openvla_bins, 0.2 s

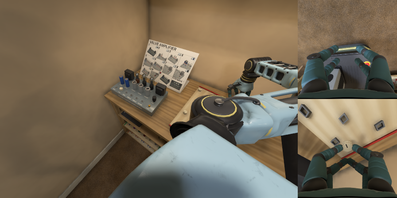R 541 -13 621, 18 66 73, -20 -70 68, 18, tips 18 -17 130, 19 18 130, -19 5 126, -19 -5 126. L -216 866 555, 7 69 72, -60 -55 58, 40, tips 19 28 131, 19 -28 131, -19 -28 131, -19 27 131. Base. Head -47 50. Camera 1399, 0 -64 -77

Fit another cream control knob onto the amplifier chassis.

86 116 121 118 89 94 9 128 128 128 128 128 128 128 128 128 128 128 128 128 128 128 128 128 128 91 128 128 128 128 128 128 128 128 128 128 128 128 128 128 128 128 128
